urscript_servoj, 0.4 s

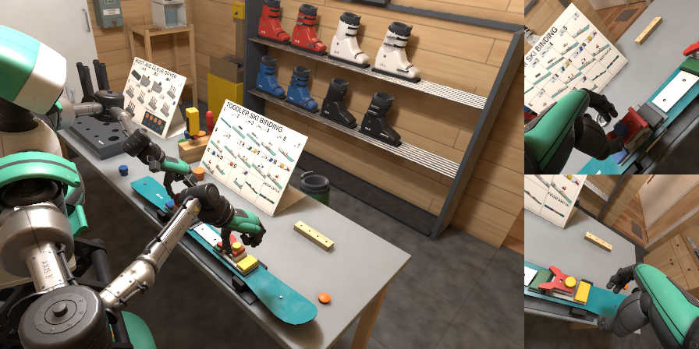R joints 92 91 -86 134 62 -62 49, 431 -296 177, 1 0 -100, 100 1 1, 47, tips 15 16 124, 24 78 126, 6 78 125, -10 40 66, -21 39 59. L joints 79 39 -85 133 38 -95 89, 393 36 130, 1 -1 -100, -100 1 -1, 34, tips 15 -22 124, 24 -71 125, 6 -71 126, -10 -40 65, -22 -39 58. Torso joints 256. Base. Camera 121 -866 817, 45 71 -55, 86 -50 5
servoj([1.6017, 1.5961, -1.5067, 2.3437, 1.0822, -1.0879, 0.8582]) # right
rq_move(130) # right
set_thumb([0.015, 0.016, 0.124]) # right
set_index([0.024, 0.078, 0.126]) # right
set_middle([0.006, 0.078, 0.125]) # right
set_ring([-0.010, 0.040, 0.066]) # right
set_little([-0.021, 0.039, 0.059]) # right
servoj([1.3810, 0.6799, -1.4872, 2.3291, 0.6710, -1.6598, 1.5616]) # left
rq_move(166) # left
set_thumb([0.015, -0.022, 0.124]) # left
set_index([0.024, -0.071, 0.125]) # left
set_middle([0.006, -0.071, 0.126]) # left
set_ring([-0.010, -0.040, 0.065]) # left
set_little([-0.022, -0.039, 0.058]) # left
set_torso([0.256])
set_base([0.000, 0.000, 0.0000])

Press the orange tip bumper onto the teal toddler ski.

set_index([0.023, 0.077, 0.126]) # right
servoj([1.3869, 0.6786, -1.4766, 2.3310, 0.6840, -1.6672, 1.5578]) # left
rq_move(165) # left
set_thumb([0.014, -0.022, 0.124]) # left
set_ring([-0.010, -0.040, 0.066]) # left
set_little([-0.021, -0.039, 0.060]) # left
set_base([0.000, 0.000, -0.0003])
